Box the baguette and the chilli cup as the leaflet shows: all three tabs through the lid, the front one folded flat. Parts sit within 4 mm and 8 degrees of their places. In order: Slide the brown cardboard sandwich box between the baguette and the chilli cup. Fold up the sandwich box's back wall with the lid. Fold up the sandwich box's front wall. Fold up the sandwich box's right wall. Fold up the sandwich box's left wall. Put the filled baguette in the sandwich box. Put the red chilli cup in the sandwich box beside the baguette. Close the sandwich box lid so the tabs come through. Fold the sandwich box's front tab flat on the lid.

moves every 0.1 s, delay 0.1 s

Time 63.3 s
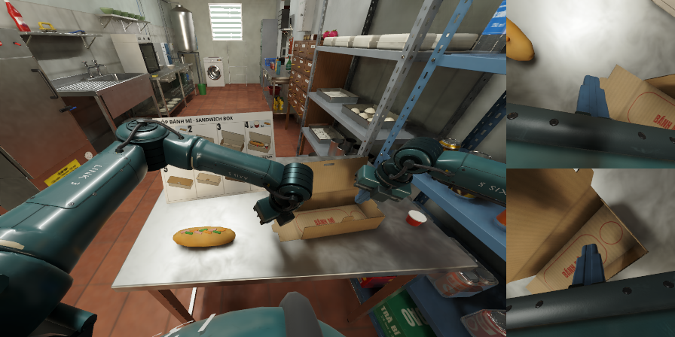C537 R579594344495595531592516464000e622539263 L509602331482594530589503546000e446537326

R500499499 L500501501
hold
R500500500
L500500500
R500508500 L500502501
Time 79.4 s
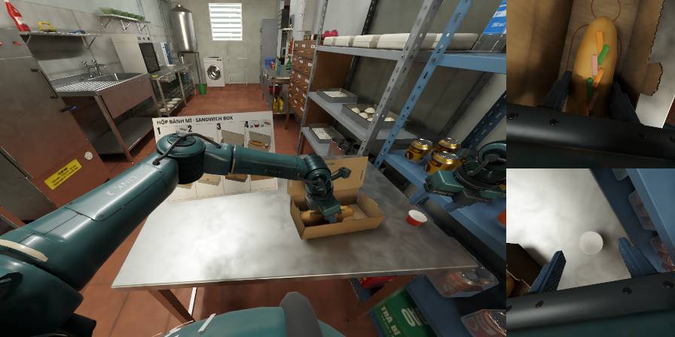C537 R628592338508597524595500470078e629538249 L558609339542591507518500402053e462542324

L500509500500501500500
L500511500
L500508500500500500515
L499507501500500500509
L500504501
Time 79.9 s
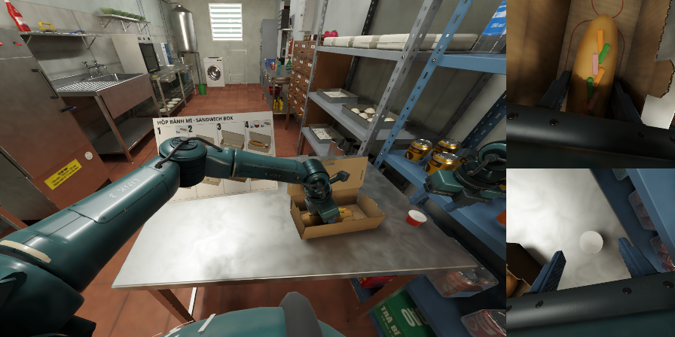C537 R628593338508597524595500470078e629538249 L558613339542591507517500401066e463545323

hold
L500500500
hold
hold
hold
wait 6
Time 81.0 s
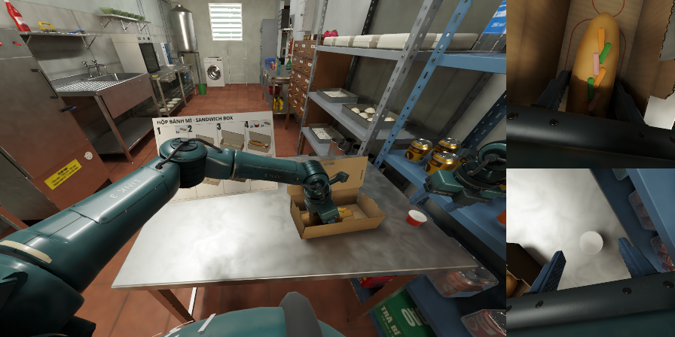C537 R628592338508597524595500470078e629538249 L558613339542591507517500401062e463545324

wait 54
L500493500
L500485500
L500473500e499483502
Re500497500 L500464500e497477502
L500456500
L497455498
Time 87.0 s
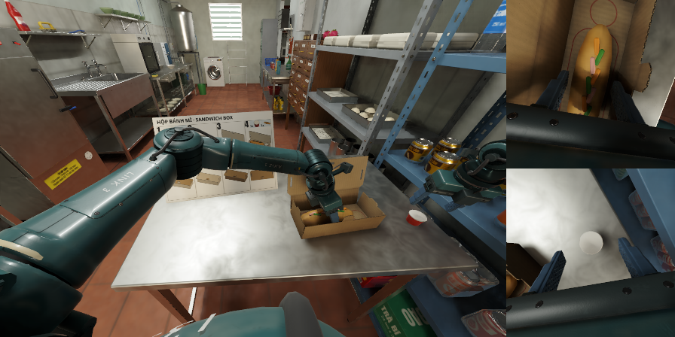C537 R628593338508597524595500470078e629537249 L558601339542591507517500401062e461536324

L484462489
L469471480
L460475475
L460477475
L468481479
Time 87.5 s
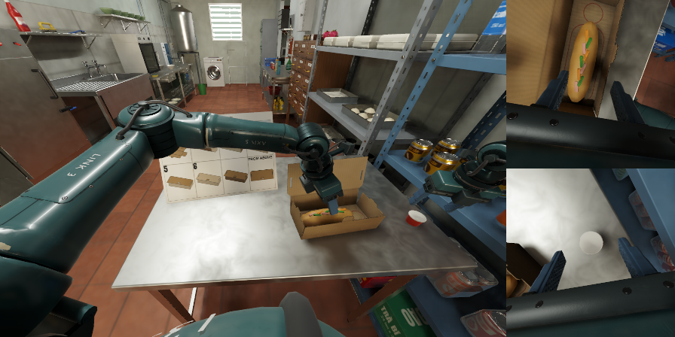C537 R628593338508597524595500470078e629537249 L546583331542590507517500401062e445525326

L476487485
L487494492
L495498497
hold
hold
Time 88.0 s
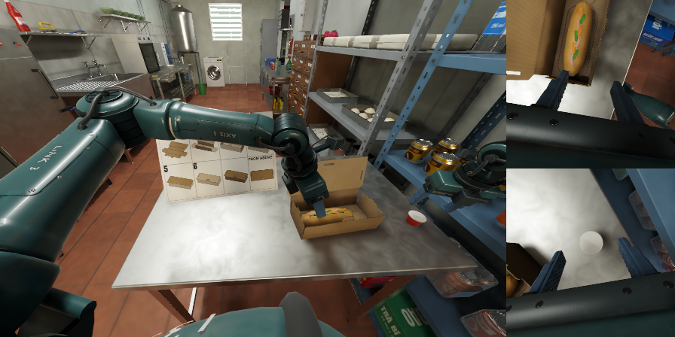C537 R628593338508597524595500470078e629537249 L537579325542591507517500401062e439523325

R500513502500500500496
R500526503500500500488
R500534503
R500533502500500500495
R500528501
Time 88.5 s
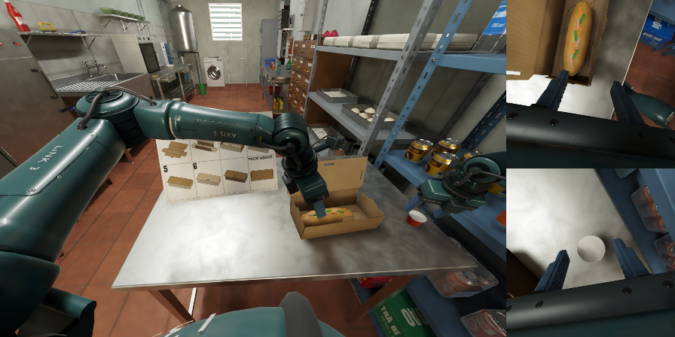C537 R628605339508597524595500470061e628541251 L537579325542591507517500401062e439523325

R501520501
R500511501
R500505500
hold
hold
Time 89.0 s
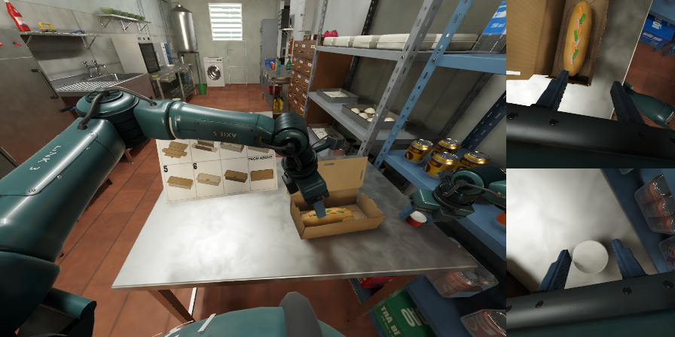C537 R628611340508597524595500470061e628543252 L537579325542591507517500401062e439523325

R500500500500500500497
R500500500500500500497
R500500500500500500497
R500500500500500500497
hold
R500500500500500500497
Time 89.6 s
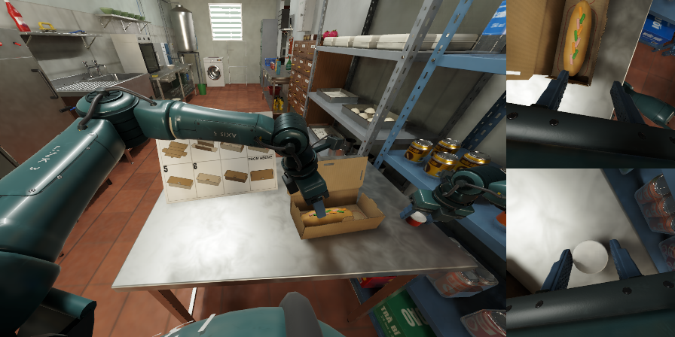C537 R628611340508597524595500470052e628543252 L537579325542591507517500401062e439523325

hold
R500500500500500500497
hold
R500500500500500500497
hold
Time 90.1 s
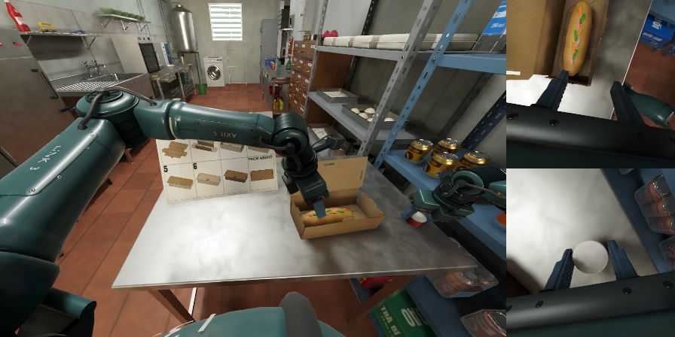C537 R628611339508597524595500470044e628543252 L537579326542591507517500401062e439523325

R500500500500500500497
hold
R500500500500500500497
hold
R500500500500500500497
R500500500500500500497
R500500500500500500497
R500500500500500500497
R500500500500500500497
R500500500500500500497
R500499500500500500497
R500493500500500500497
R500486500501498500497
R495481501501488500497
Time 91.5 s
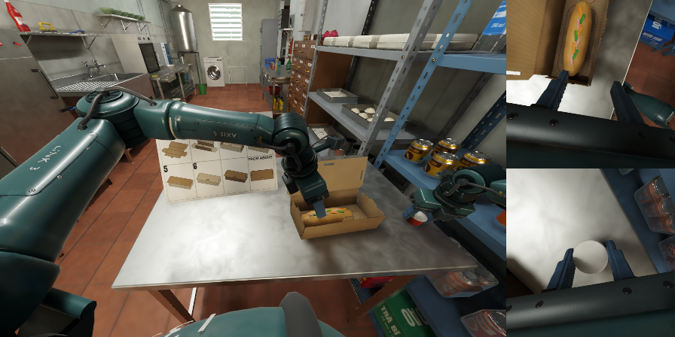C537 R628608340508597525596500471044e628542251 L537579325542591507517500401062e439523325

R490479501500477500500
R484479502499471500500
R482480502500471500500
R479483502500470501500
R479484502500470501500
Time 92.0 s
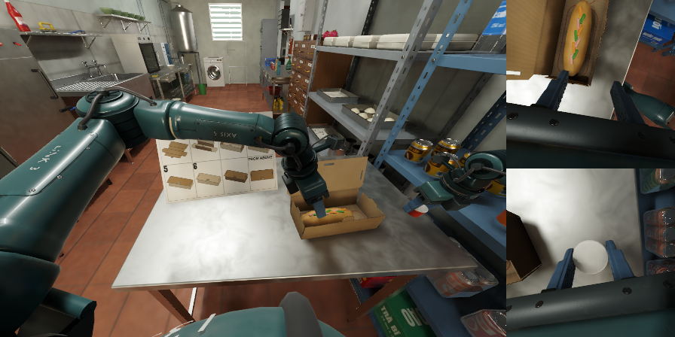C537 R619597340494597525597500523044e628540251 L537579326542591507517500401062e439523325

R477485502500470500500e498493507
R477485502500470500500
R476486502500470500500
R477488501500471500500
R476488501500471500500
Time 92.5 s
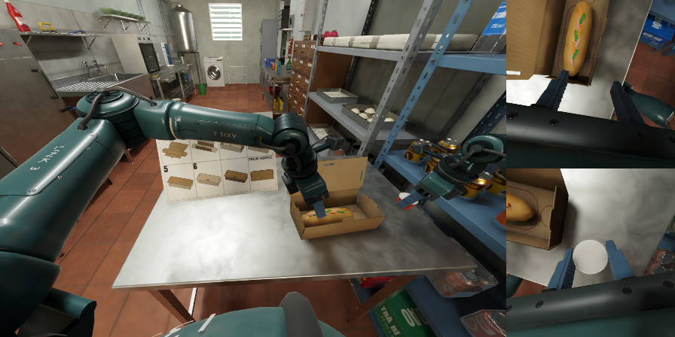C537 R609591341483597520575500566044e627538255 L537579326542591507517500401062e439523325

R476488501500470501500
R476489502500470501500
R476490501500470500500
R475491501500470500500
R475493501500471500500
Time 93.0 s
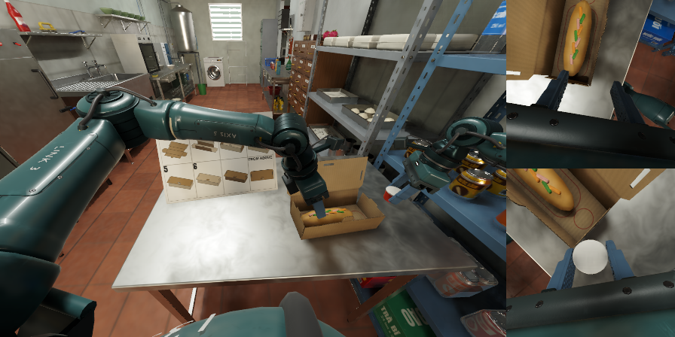C537 R595585341475597507526500597044e623537263 L537579326542591507517500401062e439523325

R475496501500471500500
R476499501500471500500
R482504500500476500500
R490508500500483500500
R497507499500491500500
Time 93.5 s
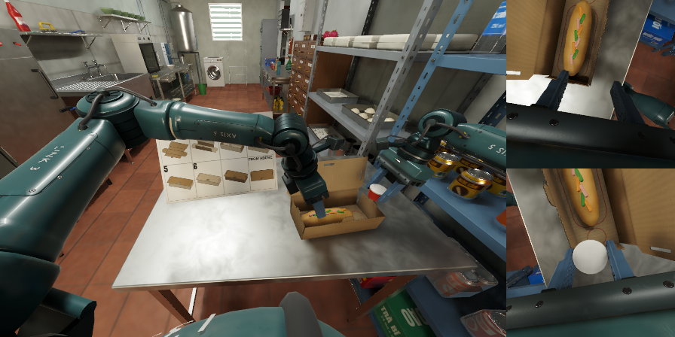C537 R586586341475597496485500599044e618538270 L537579325542591507517500401062e439523325

hold
R500500500
R500500500500500500497
R500500500500500500497
R500502501500500500497
R498510504500500500497
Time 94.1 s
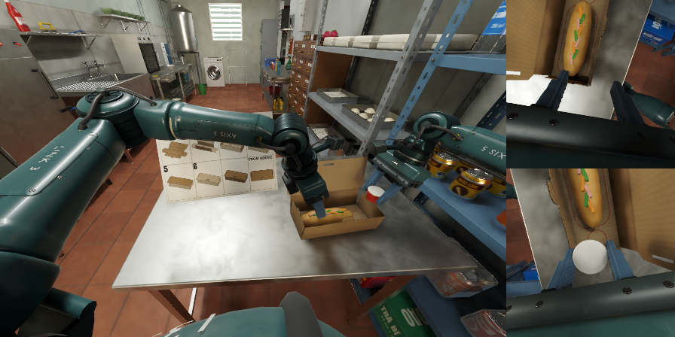C537 R586587342475597496483500599044e618538271 L537579326542591507517500401062e439523325

R497520507500500500497
R497529506500500500497e496509504
R499533502500500500497e498509502
R500531500
R500525500
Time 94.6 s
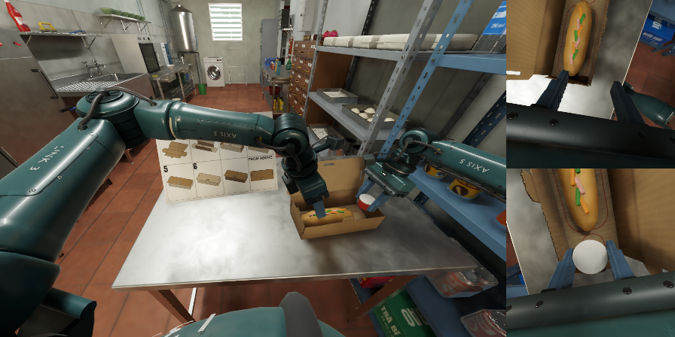C537 R585600343475597495483500599044e616542273 L537578325542591507517500401062e439523325

R500518500
R500513500
R500507500
hold
hold
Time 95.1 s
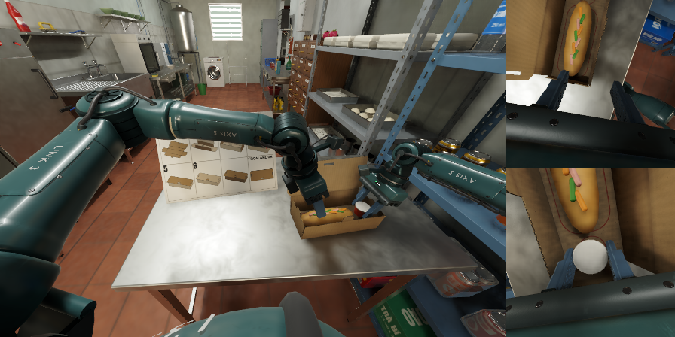C537 R585606343475597496483500599044e616545273 L537578326542591507517500401062e439523325

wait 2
R501504500
R501508500
R500510500
R500508501500500500514
R500505500500500500509
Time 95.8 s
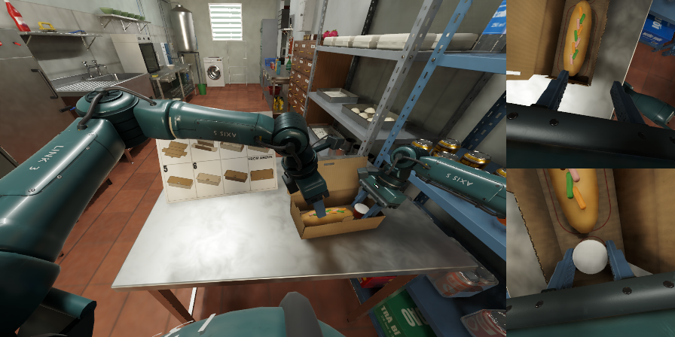C537 R585609344475597496483500599046e615547273 L537578326542591507517500401062e439523325

hold
hold
hold
hold
R500493500 L503496511500500500491
R500484500 L505490523500500500476
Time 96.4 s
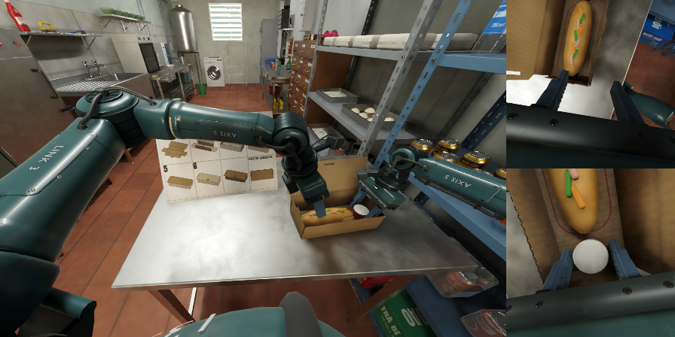C537 R585608344475597496483500599053e615546273 L538577329542591507517500401055e439523325

R500473501 L508485534
R500464501 L510483540500500500472
R500456501 L510482544
R502453500 L510481545500500500476
R513450497 L510481546
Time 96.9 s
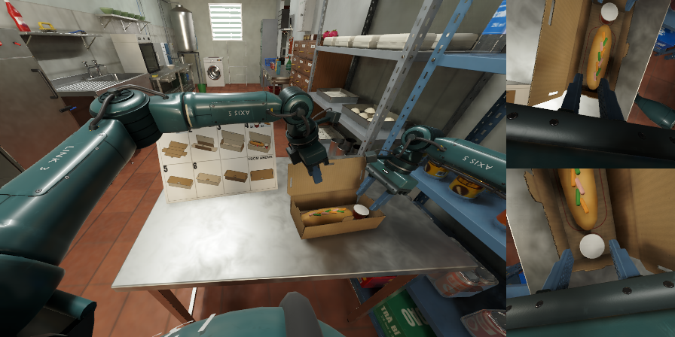C537 R585590344475597496483500599053e616539272 L542569348541591506517499401014e446523325

R525448494 L510482544501500500486
R533448493 L509485536
R532449493 L506489526
R526458494 L503494514
R519469496 L501497505500500499500
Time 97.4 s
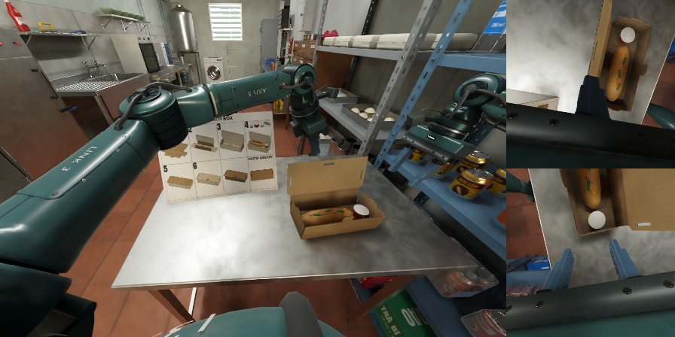C537 R600563340474597496483500599053e618529269 L546562364541591507516500401000e457523324

R510484498
hold
hold
hold
L500510502
L501520503
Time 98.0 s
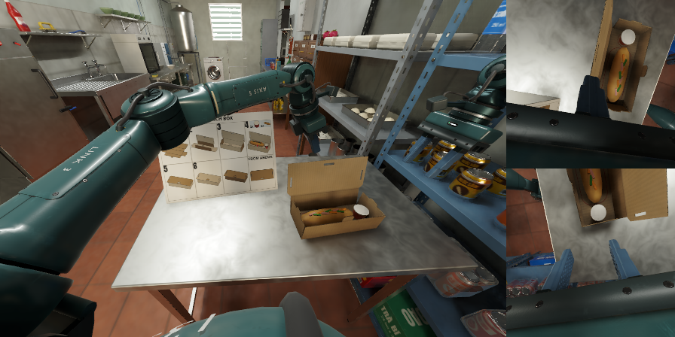C537 R602560340475597496483500599053e618527270 L546563364542591507516500401000e457523324

L501522502
L500516500
L500510500
L500507499
L501502492
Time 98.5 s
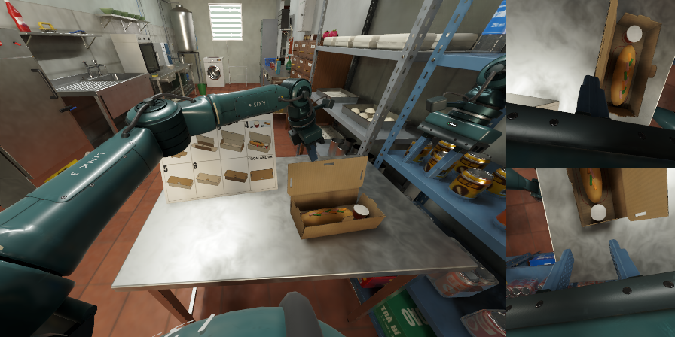C537 R602560340475597496483500599053e618527269 L546571365542590507517500401000e457527325

L503499483e494493500
L504499474
L505500469
L506504466
L506508466
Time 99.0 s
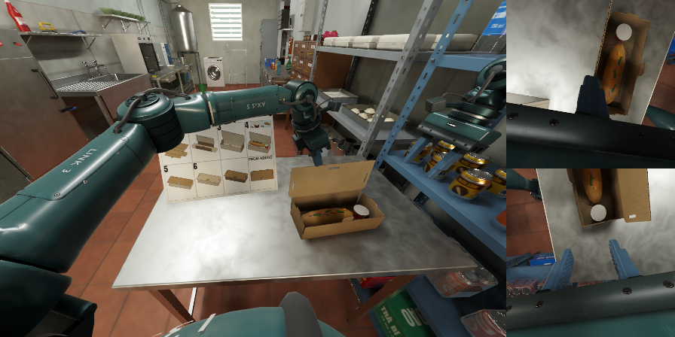C537 R602561340475597496483500599053e618527270 L548569354543590507517500401000e453524325

L506513466
L506517468
L505521470
L505524472
L505527475
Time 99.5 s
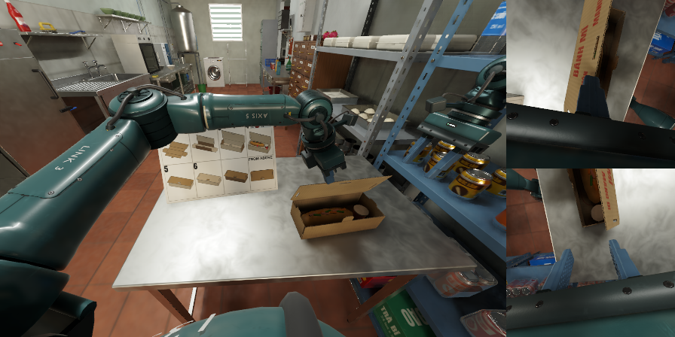C537 R602561340475597496483500599053e618527270 L550574337543590507516500401000e452524325

L504525477
L503524479
L503523480
L503522483
L502520487
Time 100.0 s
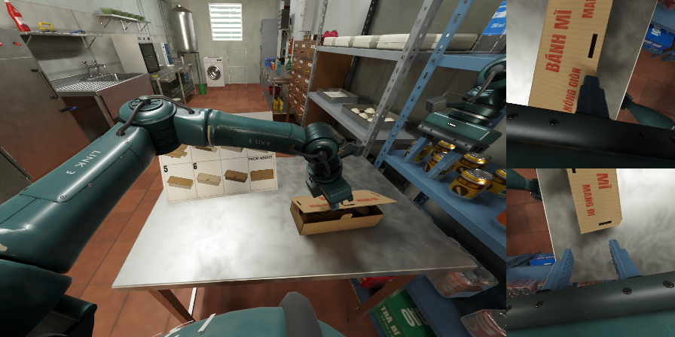C537 R602561340475597496483500599053e618527269 L552587325542590507516500401000e455527325

L501517491
L501513495
L501510497
L500510499
L500509499
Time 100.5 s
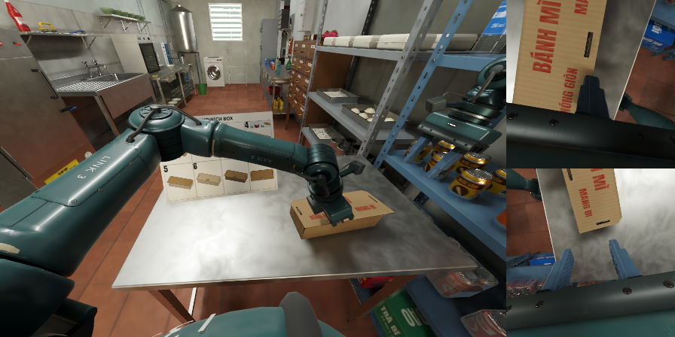C537 R602561340475597496483500599053e618527269 L553593323542590507516500401000e456530325

L500508500
L500507500
L500507500
L500507500
L500507500
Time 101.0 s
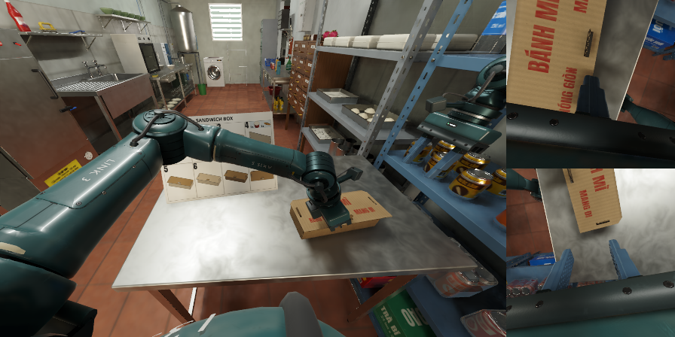C537 R602561340475597496483500599053e618527270 L553597322542590507516500401000e456532325

L500506501
hold
L500504501
hold
L500503500
L500499500
L500494503e503492499
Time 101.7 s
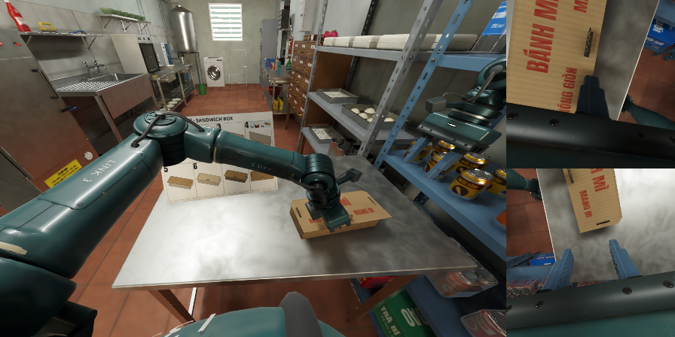C537 R602561340475597496483500599053e618527269 L553597322542591506516499401000e456532325

L503492516500499500500e504493499
L508492529501498500500e506500499
L517497526
L524500514
L524504505500500500500
